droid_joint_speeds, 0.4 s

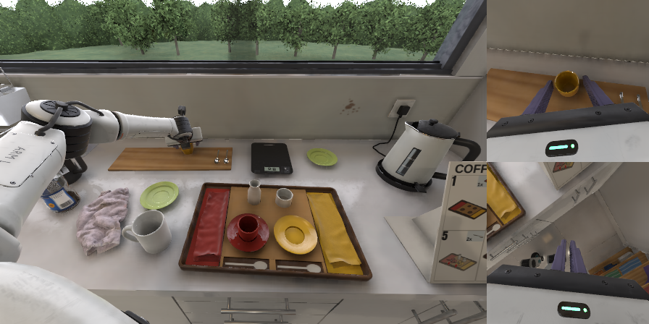R joints 66 77 -56 140 86 -99 78, 326 -302 148, 14 -5 -99, -31 -95 0, 10. L joints 90 48 -121 58 -125 43 -98, 678 575 52, 52 49 -70, 68 -73 0, 76. Torso joints 397. Base. Head 26 39. Camera 147 37 527, 70 34 -63, 44 -90 0

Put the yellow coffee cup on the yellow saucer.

[0.00, 0.00, 0.00, 0.00, 0.00, 0.00, 0.00, 0.92, -0.04, -0.03, 0.01, -0.07, 0.02, -0.04, -0.02, 0.41, 0.000, 0.000, 0.000, 0.000, 0.00, 0.00]
